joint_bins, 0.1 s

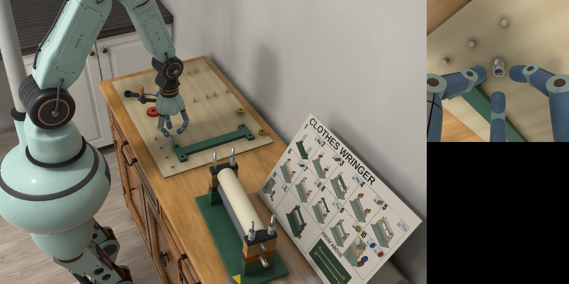R joints -6 26 133 -2 18 -19, 350 36 65, 0 -1 -100, 89 45 -1, 30, tips 0 -23 146, 20 11 147, -20 12 147. Torso joints 322. Base. Camera -50 -1070 1061, 33 67 -67, 90 -44 1

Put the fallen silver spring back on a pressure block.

129 135 128 133 120 122 54 128 128 128 128 128 128 128 128 128 128 128 128 128
